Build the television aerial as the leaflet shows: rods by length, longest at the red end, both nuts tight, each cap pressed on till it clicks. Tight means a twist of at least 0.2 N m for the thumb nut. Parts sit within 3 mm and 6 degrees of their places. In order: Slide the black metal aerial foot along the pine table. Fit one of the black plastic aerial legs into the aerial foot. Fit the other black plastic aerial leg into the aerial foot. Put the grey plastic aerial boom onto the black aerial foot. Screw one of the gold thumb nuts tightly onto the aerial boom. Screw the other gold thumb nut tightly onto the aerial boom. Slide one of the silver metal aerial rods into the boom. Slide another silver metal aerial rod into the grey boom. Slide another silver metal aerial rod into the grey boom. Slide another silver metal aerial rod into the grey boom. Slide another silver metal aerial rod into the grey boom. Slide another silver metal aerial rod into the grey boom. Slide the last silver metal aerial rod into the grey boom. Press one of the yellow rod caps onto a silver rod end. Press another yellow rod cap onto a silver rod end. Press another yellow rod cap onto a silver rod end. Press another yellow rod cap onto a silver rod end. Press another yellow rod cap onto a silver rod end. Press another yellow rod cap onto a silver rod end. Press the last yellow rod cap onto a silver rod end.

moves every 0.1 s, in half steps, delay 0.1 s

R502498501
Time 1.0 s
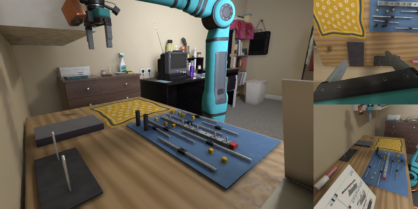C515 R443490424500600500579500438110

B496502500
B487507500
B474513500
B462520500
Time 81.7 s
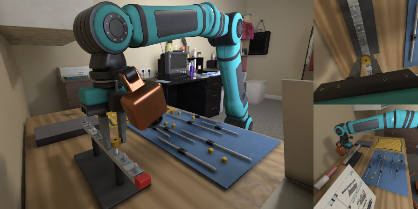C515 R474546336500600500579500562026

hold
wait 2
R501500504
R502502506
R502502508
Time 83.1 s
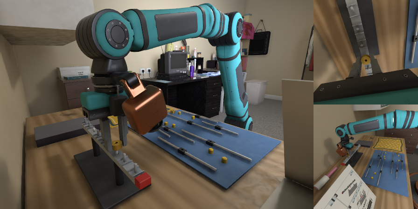C515 R474549337500600500579500562026

R502506501
R502508501
R502496501
hold
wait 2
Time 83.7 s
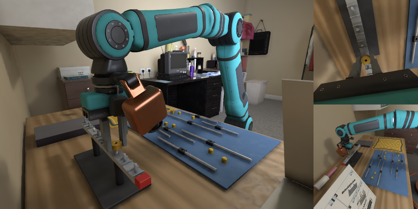C515 R474549337500600500579500562026

hold
hold
R502498501
R502500499
R502502499
hold
R502502499
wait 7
R502500499500506500500
R502500499500522500500
R502502499500546500500
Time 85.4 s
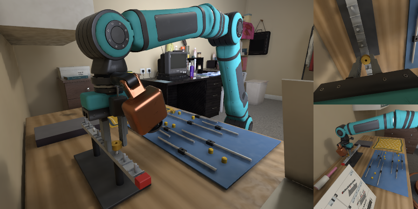C515 R474549337499600500579500562026

R502502499500570500500
R502500501498590501500
R502500501498600501500
R502498501498606501500
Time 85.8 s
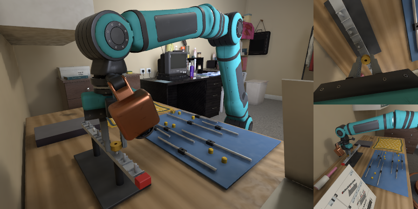C515 R473549337500600501593500537026

R502498501500608500500
R502500499500608500500
R502502499500608500500
R502502501500608500500
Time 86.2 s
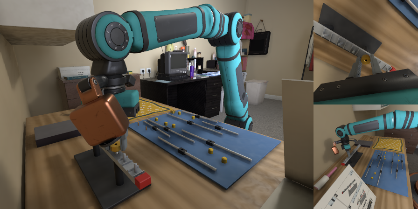C515 R474550337500600501598500482026

R502504501500608500500
R502504501500608500500
R502504499498608501500
R502502499501608502500
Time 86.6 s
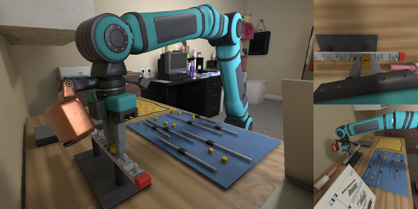C515 R473551337501600501574500433026

R502502499501608502500
R502502499501608502500
R502502501500608500500
R501502502500608500500
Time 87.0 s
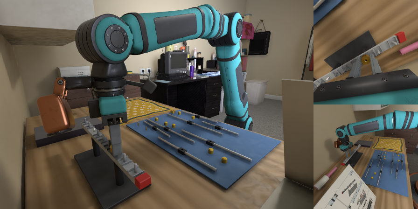C515 R473551337500600500527500404026

R501502502500608500500
R501502502501608502500
R502500501501608502500
R502500501500608500500
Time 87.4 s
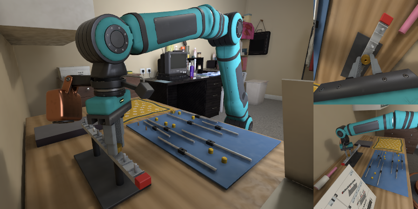C515 R473551337501600500471500404026

R502502501500608500500
R502502501500608500500
R502502501502608499500
R502500501502608499500
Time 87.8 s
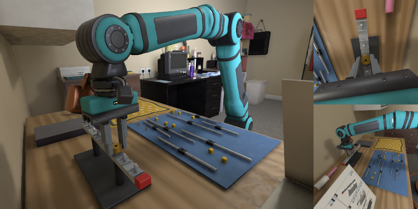C515 R473551337500600500425500434026

R502500501502608499500
R502502501500608500500
R503502503500608500500
R503500503500600500500
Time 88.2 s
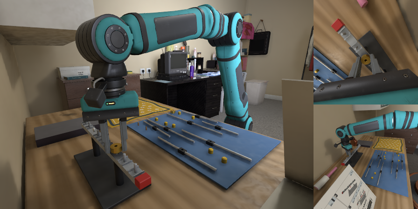C515 R473551337500600500401500484026

R503502503500586500500
R503502503500562500500
hold
hold
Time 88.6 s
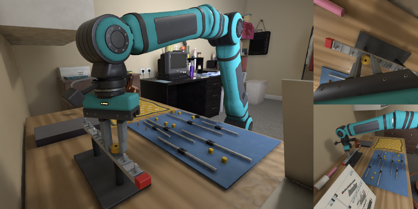C515 R473551337500600499405500531026

hold
hold
hold
R502500501
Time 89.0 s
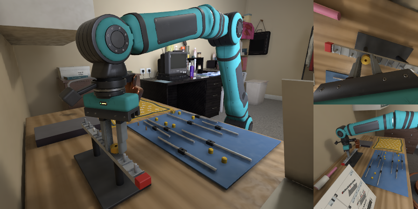C515 R473551337500600499408500538026

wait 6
R502500501502500499506
hold
hold
R502500501500498500500
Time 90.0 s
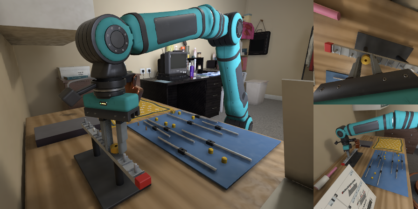C515 R473551337500600500408500539026

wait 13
R502498501500500500515
hold
hold
hold
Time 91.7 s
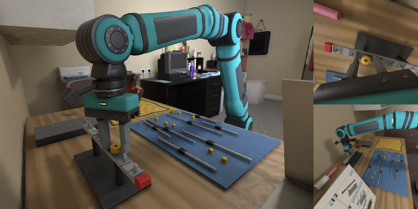C515 R473551337500600500408500539041

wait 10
R500496500500486500500
R500496500500462500500
R500496500500438500500
R502498501500420500500
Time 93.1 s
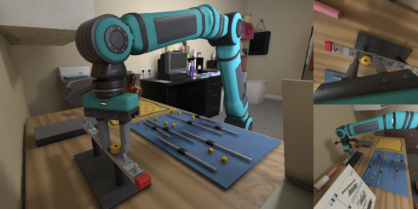C515 R473551337500600500406500533041

R502498501500414500500
R502498501498410501500
R502496501498410501500
R502496501498410501500
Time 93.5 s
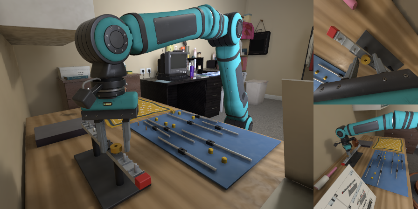C515 R473551337500600500400500492041

R502496501500412500500
R502498501501412502500
R502498501501412502500
R502498501500410500500
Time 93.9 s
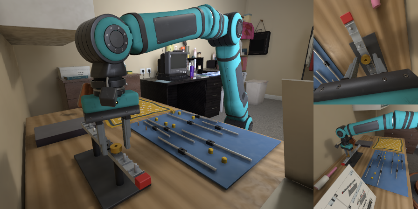C515 R473551337501600500414500448041

R502496501500410500500
R502496499498410501500
R502496499498410501500
R502496499498410501500
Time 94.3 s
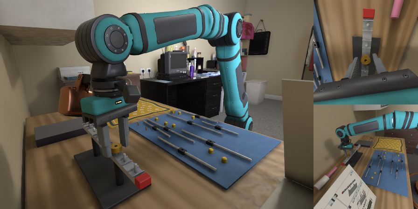C515 R473551337501600500447500415041

R501498502500412500500
R501498502500412500500
R501498502500412500500
R502498501500410500500
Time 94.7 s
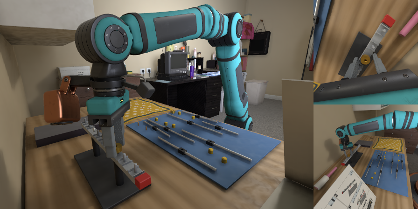C515 R473551336501600500490500400041

R502498501500410500500
R502498501498410501500
R501496502498410501500
R501496502498410501500
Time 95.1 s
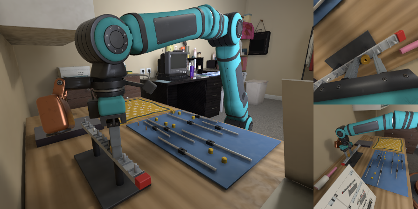C515 R473551336501600500536500407041

R500496500500412500500
R502498499500412500500
R502498499500412500500
R502498501500424500500
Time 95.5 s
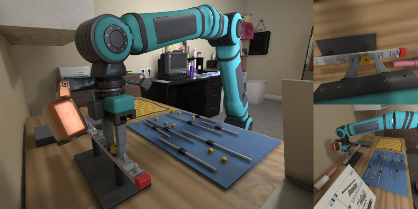C515 R473551336500600500574500433041

R502496501500448500500
hold
hold
hold
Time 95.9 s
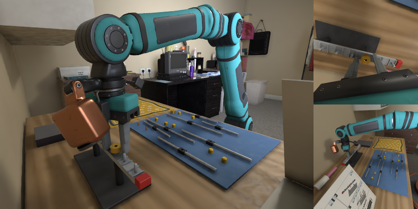C515 R473551336500600500592500461041

hold
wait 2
R501498502500500500497
hold
R501498502500500500497
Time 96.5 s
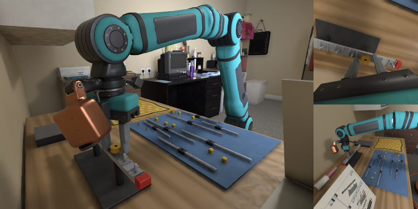C515 R473551336500600500592500462038

hold
R502496501500500500497
hold
R502496501500500500497
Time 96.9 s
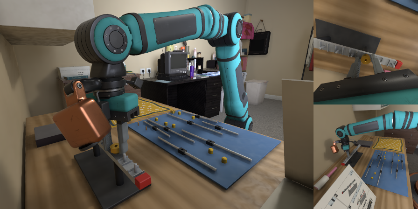C515 R473551337501600501592500462032

hold
R502498499500500500497
hold
R502498499500500500497
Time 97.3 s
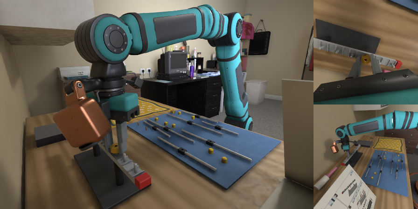C515 R473551337501600501592500462027

hold
R502498501500500500497
hold
R501498502500500500497
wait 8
R502498499
hold
hold
hold
hold
hold
R502498501498508501500
R502498501498520501500
R502498501500532500500
R502498501500540500500
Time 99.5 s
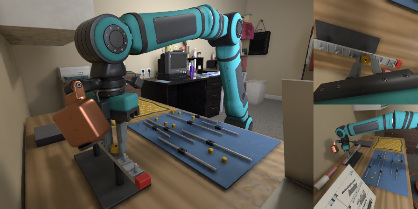C515 R473551337501600500591500459026

R502498501500544500500
R502496501500544500500
R502496501500544500500
R502496501500544500500
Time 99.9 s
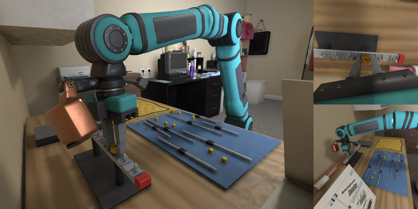C515 R473551337501600500581500441026

R502496499500544500500
R502496499500546500500
R502496499500546500500
R502496499500546500500
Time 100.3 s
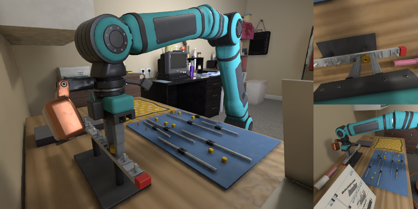C515 R473551337501600500565500424026

R502496501500544500500
R502496501500544500500
R502496501500544500500
R502496501500544500500
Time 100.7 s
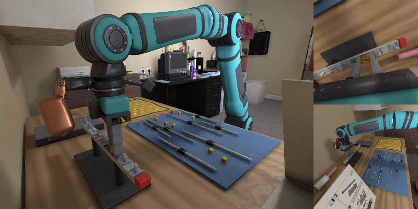C515 R473551337501600500545500411026

R502496501500544500500
R502496501500544500500
R502496501500538500500
R502496501500526500500
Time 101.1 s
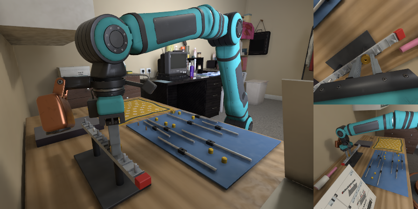C515 R473551337501600500524500403026

hold
hold
hold
hold
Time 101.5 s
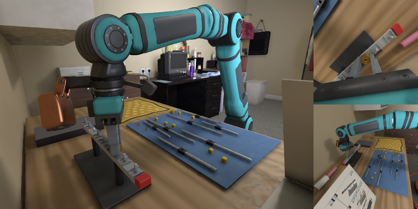C515 R473551337501600500513500401026

R502496501500504500500
R502496501500528500500
R502496501500556500500
R502496499500580500500
R500496500500592500500
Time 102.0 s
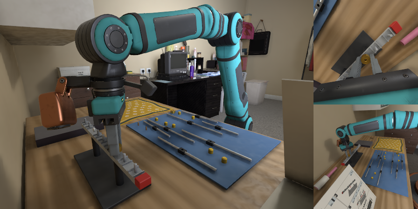C515 R473551337501600500503500400026

R500496500500598500500
R502496499500598500500
R502496501500598500500
R502496501500598500500
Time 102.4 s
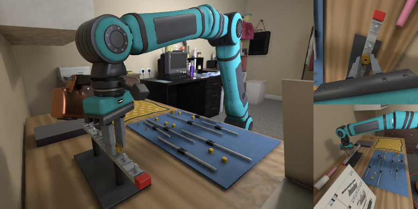C515 R473551337501600499456500410026

R502496501500598500500
R502496501502598499500
R502496501502598499500
R502496501500600500500
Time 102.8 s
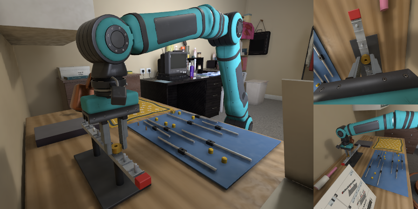C515 R473551337500600499418500443026

R502496499500600500500
R502496499500600500500
R502496499500594500500
R502496499500570500500
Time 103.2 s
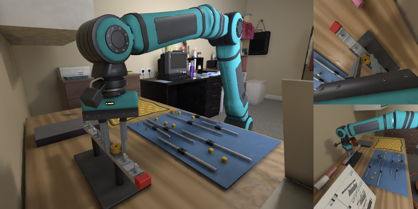C515 R473551337500600499400500491026

hold
hold
hold
hold
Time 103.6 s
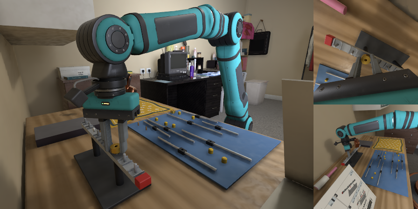C515 R473551337500600500402500521026

hold
R502498501500500500515
hold
hold
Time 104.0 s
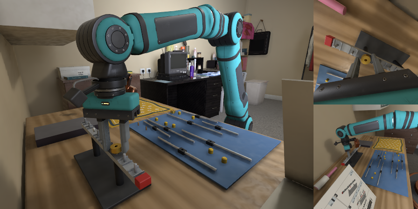C515 R473551337500600500403500522042

hold
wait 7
R500496500500486500500
R500496500500462500500
R500496500500436500500
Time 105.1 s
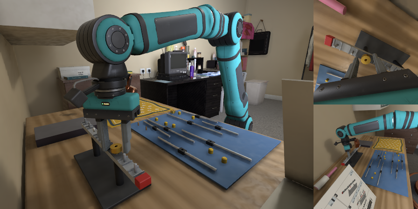C515 R473551337500600500402500521041

R502498501500420500500
R502498501500414500500
R502498501498412501500
R502496501498412501500
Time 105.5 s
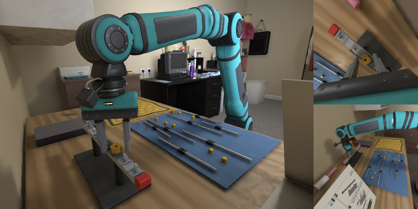C515 R473551337500600500401500486041

R502496501498410501500
R502496501500410500500
R502498499500410500500
R502498499500410500500
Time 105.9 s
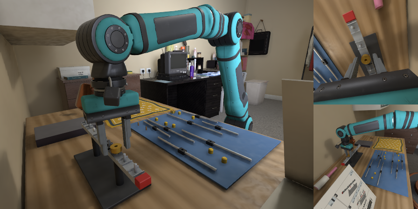C515 R473551337500600499418500443041

R502498499498410501500
R502496501498412501500
R501496502498412501500
R501496502501412502500
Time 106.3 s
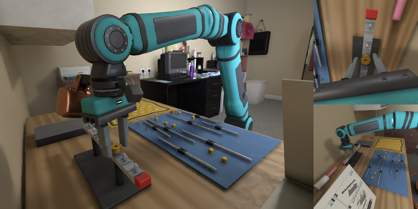C515 R473551336501600499452500412041

R501498502501410502500
R502498501500410500500
R502498501500410500500
R502498501498410501500
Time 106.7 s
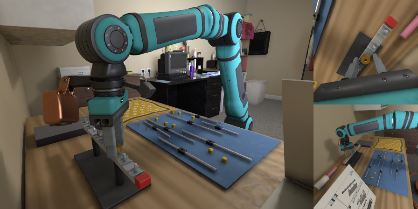C515 R473551337501600500496500400041

R501498502498410501500
R501496502498412501500
R501496502500412500500
R502496501500412500500
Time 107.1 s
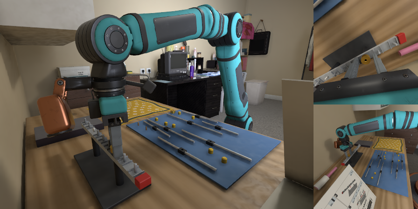C515 R473551337501600500542499409041

R502498501500410500500
R502498501500410500500
R502498499500410500500
R502498499500410500500
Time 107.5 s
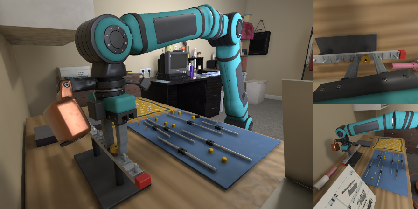C515 R473551337501600500578500437041

R502496499500424500500
hold
R502496501500474500500
hold
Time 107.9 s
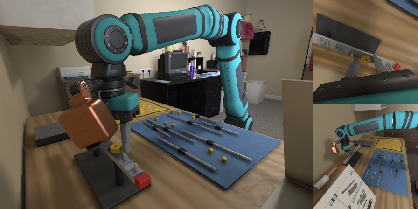C515 R473551337501600501597500474041

hold
hold
R501498502
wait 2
R502498501500500500497
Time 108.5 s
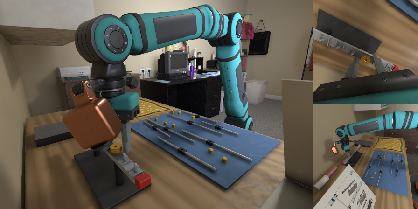C515 R473551337501600501598500478041

hold
R502496501500500500497
hold
R500496500500500500497
